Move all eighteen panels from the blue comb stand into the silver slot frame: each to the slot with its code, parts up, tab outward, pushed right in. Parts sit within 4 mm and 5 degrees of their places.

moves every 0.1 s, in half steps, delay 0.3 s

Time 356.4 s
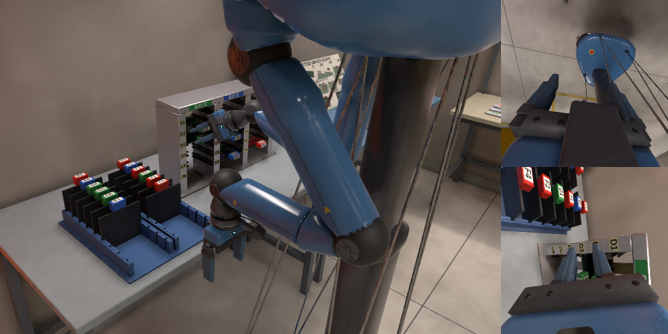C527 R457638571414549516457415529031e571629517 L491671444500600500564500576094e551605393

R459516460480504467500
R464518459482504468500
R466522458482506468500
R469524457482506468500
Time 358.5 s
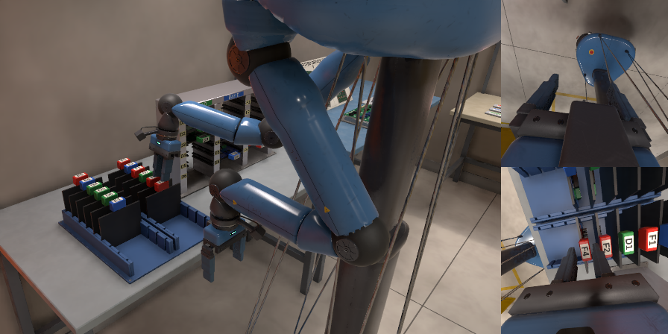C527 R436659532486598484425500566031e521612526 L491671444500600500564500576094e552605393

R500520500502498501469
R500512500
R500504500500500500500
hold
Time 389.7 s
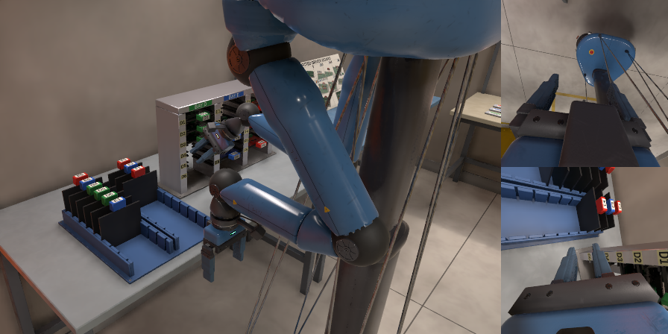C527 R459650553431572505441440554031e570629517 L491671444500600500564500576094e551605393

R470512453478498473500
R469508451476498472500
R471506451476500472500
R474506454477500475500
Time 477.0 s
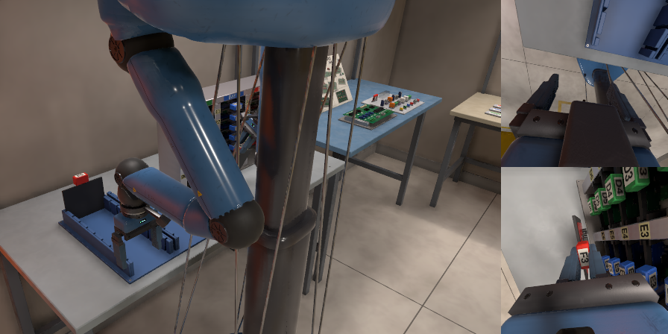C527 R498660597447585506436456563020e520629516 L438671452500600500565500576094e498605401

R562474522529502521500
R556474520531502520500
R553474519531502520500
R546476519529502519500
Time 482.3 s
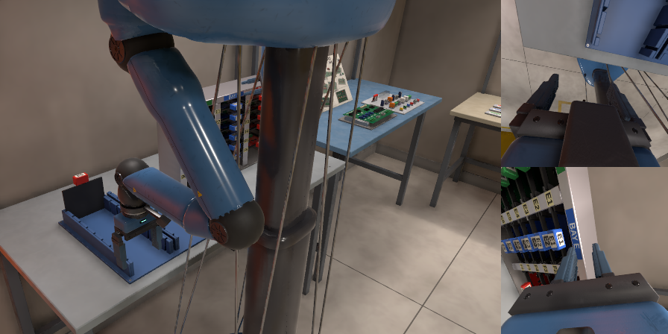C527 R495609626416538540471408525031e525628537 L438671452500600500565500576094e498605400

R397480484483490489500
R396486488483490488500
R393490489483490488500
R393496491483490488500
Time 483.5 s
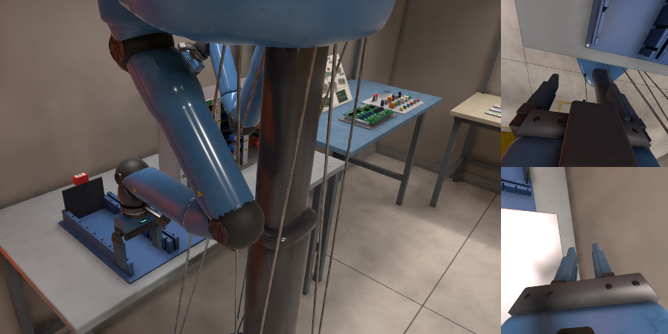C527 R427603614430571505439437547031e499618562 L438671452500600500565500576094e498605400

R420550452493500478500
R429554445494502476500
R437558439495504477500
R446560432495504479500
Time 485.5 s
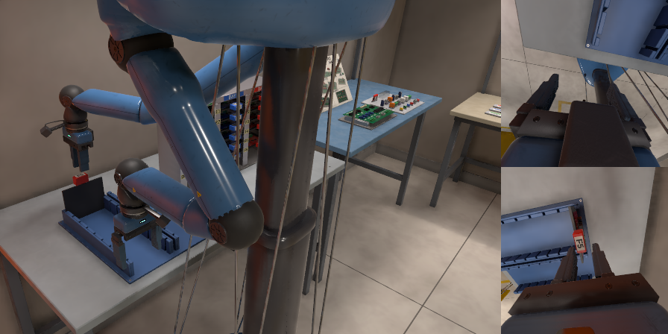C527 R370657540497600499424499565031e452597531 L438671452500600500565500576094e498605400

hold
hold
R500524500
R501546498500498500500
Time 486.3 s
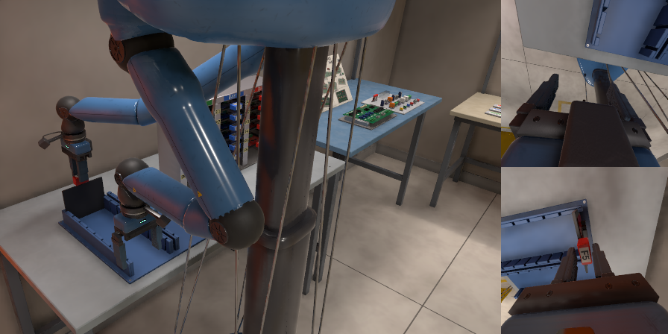C527 R370666537500600500424500565031e449594530 L438671452500600500565500576094e498605401

hold
hold
hold
hold
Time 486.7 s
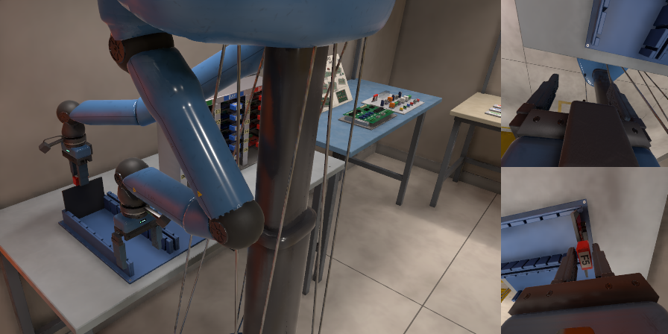C527 R370668537500600500424500565031e448593530 L438671452500600500565500576094e498605401

hold
R500472500
R500442500
R500418500
R506408502499500502500
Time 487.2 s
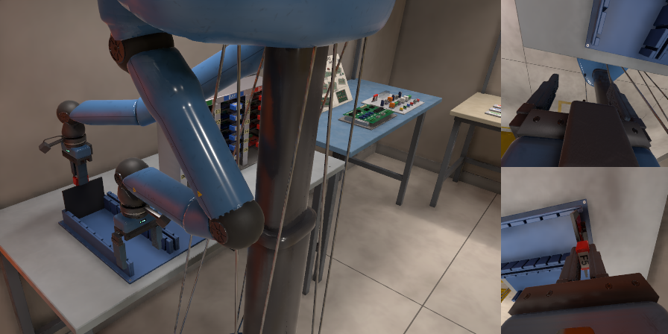C527 R370667537500600500424500565020e448593530 L438671452500600500565500576094e498605401

R523428513495500509500
R548458526490498516500
R573482526491498520500
R588494521493502521500
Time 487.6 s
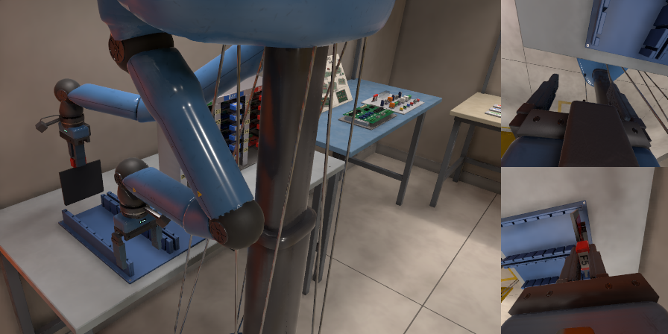C527 R371650537498600499424499565020e451596530 L438671452500600500565500576094e498605401

R599502514494504517500
R605504510496504516500
R607506511497504514500
R607506511498504512500
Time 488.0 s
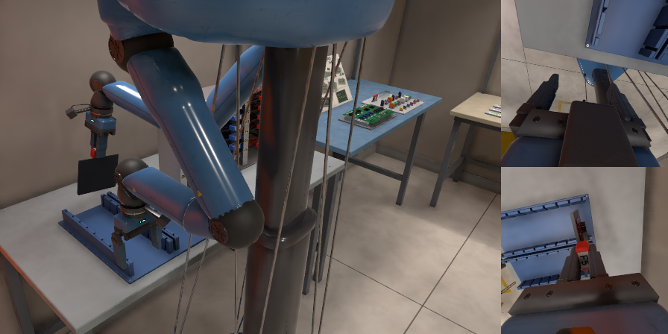C527 R387646542483598492425492566020e469613532 L438671453500600500565500576094e498605401

R608504513498504512500
R607502515499504510500
R607500517501502509500
R608500520502500507500
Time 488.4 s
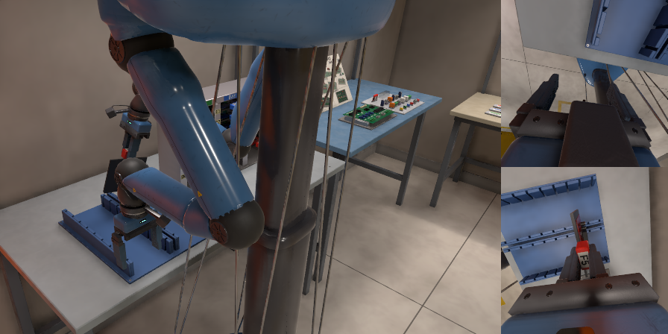C527 R410647545471595491429485569020e493625531 L438671452500600500565500576094e498605401

R608500526502500505500
R606502532502498505500
R601508538503494503500
R596514547503492503500
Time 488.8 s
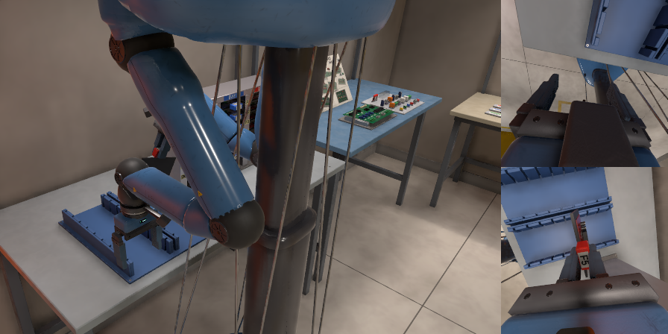C527 R434647550465593492431480569020e516629525 L438671452500600500565500576094e498605401

R590522558503490503500
R583530566504490506500
R577534570504490508500
R574534573503490510500
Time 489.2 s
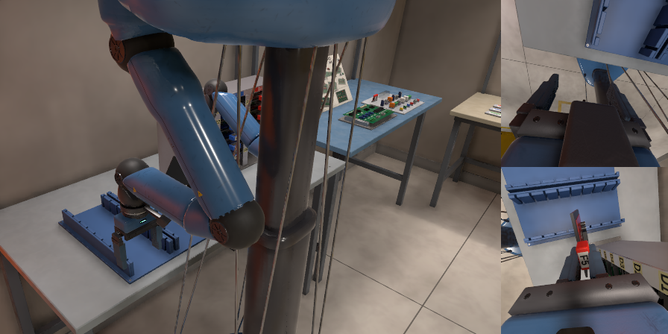C527 R456649559462592492428476566020e530629515 L438671452500600500565500576094e498605401

R574534573504490512500
R574534573505492515500
R576532572509496516500
R579528571510498519500
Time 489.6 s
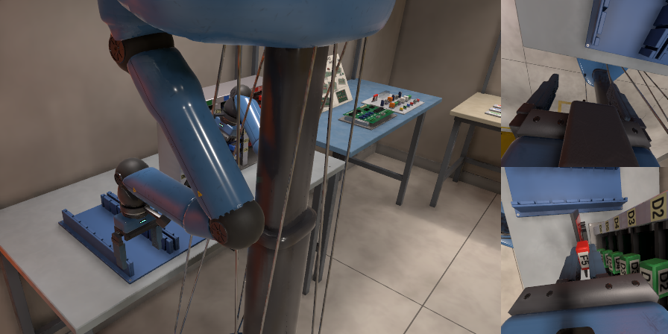C527 R472656575455589490425469559020e527628509 L438671452500600500565500576094e498605401

R583524566512500519500
R588520563516502521500
R591516560520506522500
R595512555522508523500
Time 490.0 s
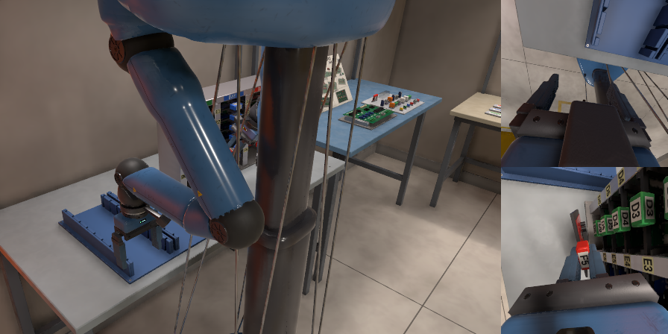C527 R489662590443582493429455554020e521629514 L438671452500600500565500576094e498605401

R595508549523510523500
R596506545526512522500
R594502540527514520500
R587500536527516520500
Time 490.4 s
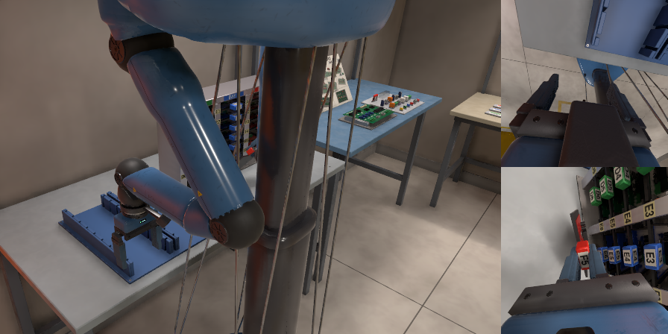C527 R509666603430571507441436549020e521630523 L438671452500600500565500576094e498605401

R578498532529516521500
R570496529529516519500
R561496531529516519500
R552498533529516519500
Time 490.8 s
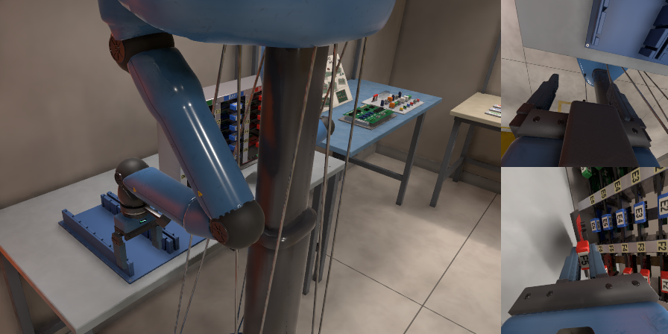C527 R529666612421554528458418540020e526629530 L438671452500600500565500576094e498605401

R540498538527516520500
R529500542527514520500
R517506548529514521500
R504510553526514522500
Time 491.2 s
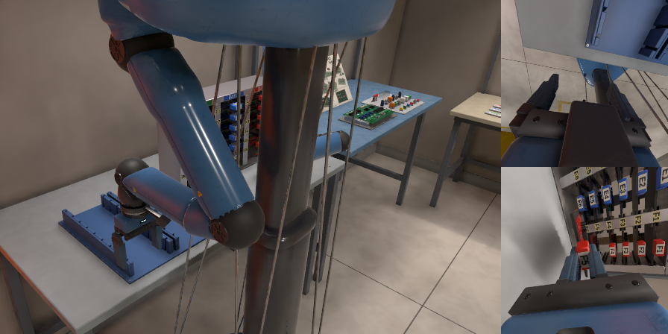C527 R541665619419533548476406524020e533628535 L438671452500600500565500576094e498605401

R495512549521514518500
R491512542514512514500
R491508526509508510500
R495504515504504506500
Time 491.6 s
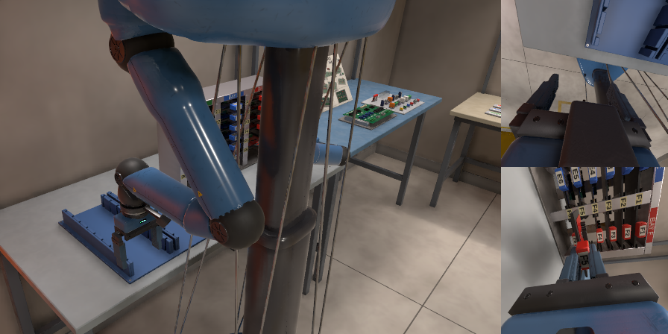C527 R544667630421508561494400506020e540625543 L438671452500600500565500576094e498605401

R498500506501502503500
hold
R499500497502500501500
hold
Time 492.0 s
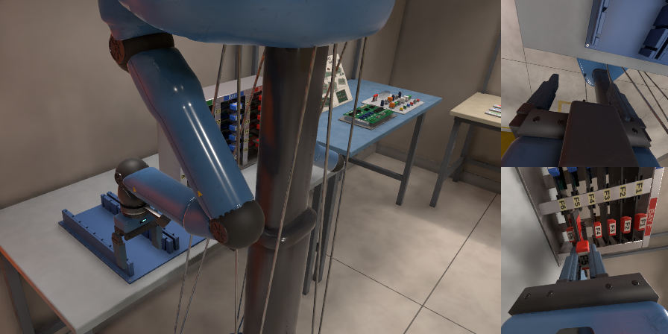C527 R542669635424500565500400500020e543623548 L438671452500600500565500576094e498605401

hold
R485496514
R469496527
R450498544
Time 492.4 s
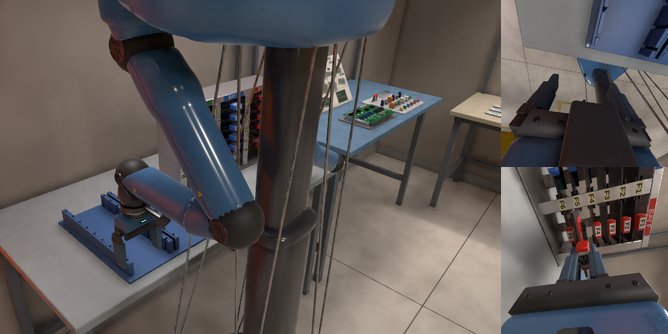C527 R542669635424500565500400500020e543623548 L438671452500600500565500576094e498605401

R435500555
R426498565
R425498567
R438498554
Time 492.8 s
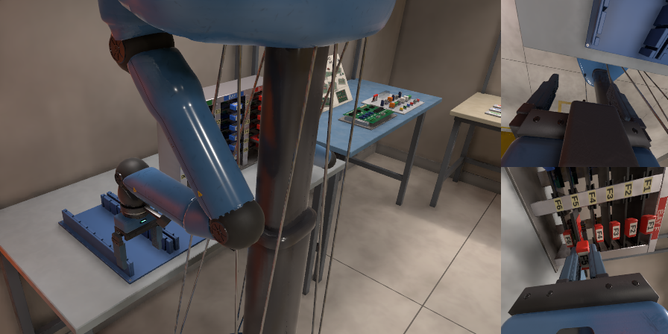C527 R534669643424500565500400500020e541623550 L438671452500600500565500576094e498605401

R457498538
R475498521
R488498510500500500515
R497498503500500500511
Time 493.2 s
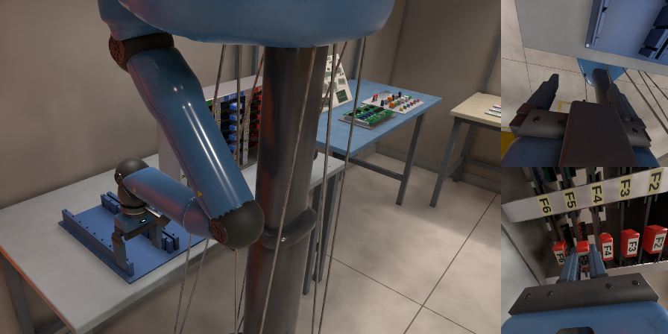C527 R519669656424500565500400500020e538621558 L438671452500600500565500576094e498605401

R500498500
hold
hold
hold
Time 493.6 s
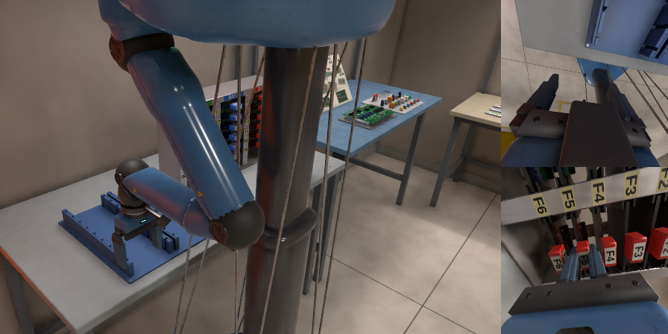C527 R517669658424500565500400500025e537620561 L438671452500600500565500576094e498605401

hold
hold
hold
R522500480
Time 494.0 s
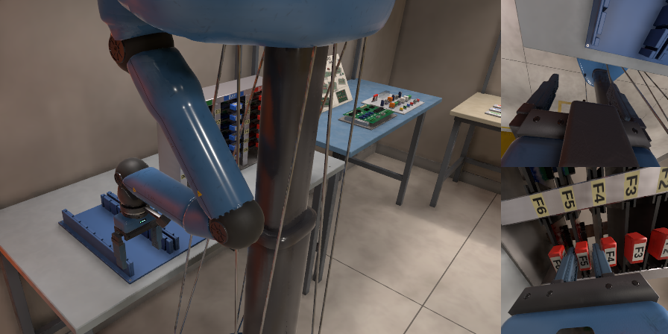C527 R517669658424500565500400500031e537620561 L438671452500600500565500576094e498605401

R546500459
R563498444
R569498438500500500540
R559500447502500501540
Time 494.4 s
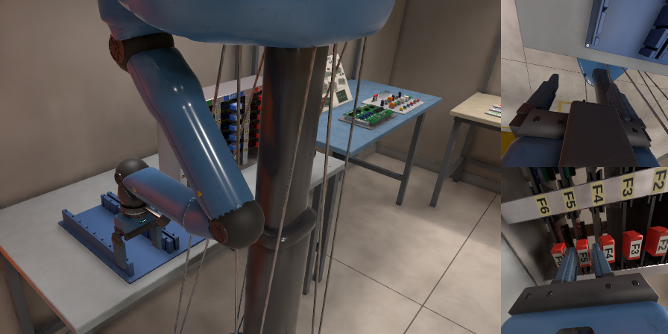C527 R520669655424500565500400500031e537620560 L438671452500600500565500576094e498605401

R544500461502500501540
R522500480500500500540
R506500496500500500540
R500500500500498500528
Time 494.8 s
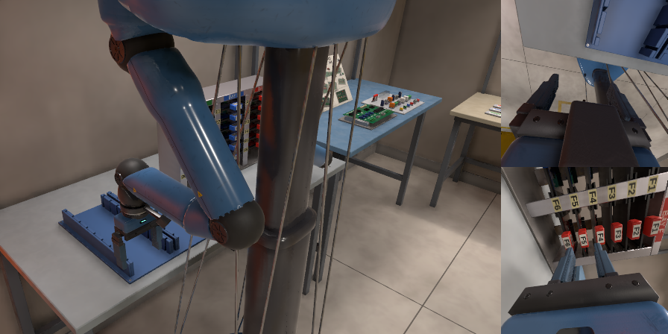C527 R534669643424499565500400499044e540623551 L438671452500600500565500576094e498605401

hold
R500498500
hold
hold
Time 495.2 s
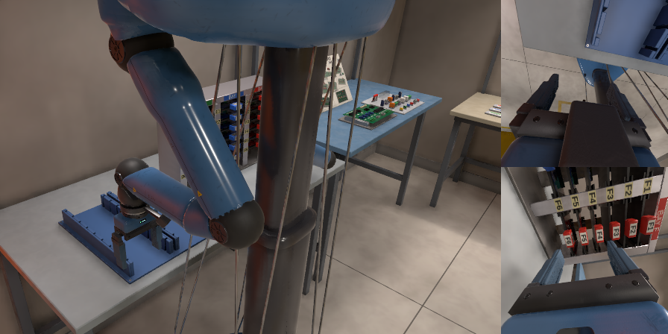C527 R536669641424499565500400499089e541623551 L438671452500600500565500576094e498605401

hold
hold
hold
hold
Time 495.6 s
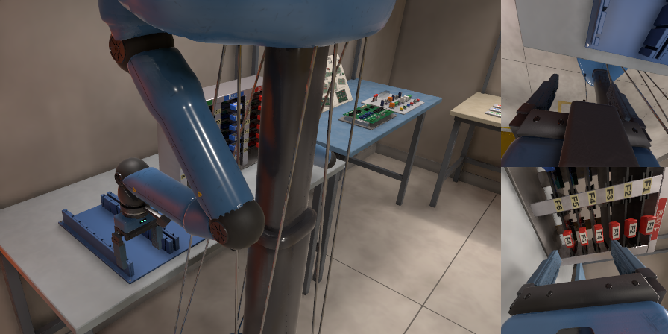C527 R536669641424499565500400499094e541623551 L438671452500600500565500576094e498605401

hold
hold
hold
hold
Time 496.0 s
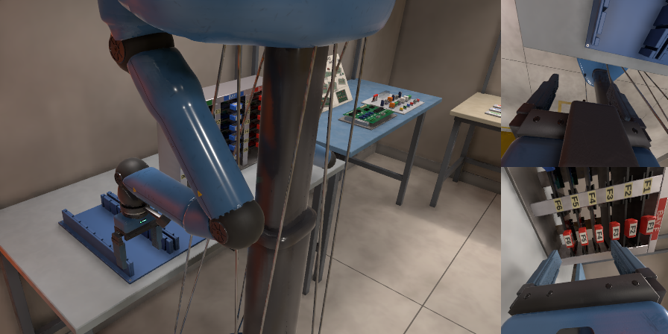C527 R536669641424499565500400499094e541623551 L438671452500600500565500576094e498605401

hold
hold
hold
hold
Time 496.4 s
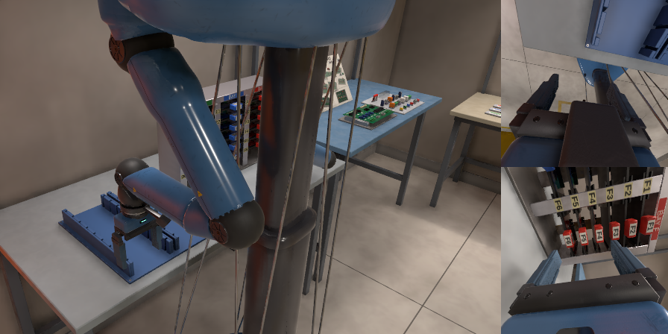C527 R536669641424499565500400499094e541623551 L438671452500600500565500576094e498605401

done
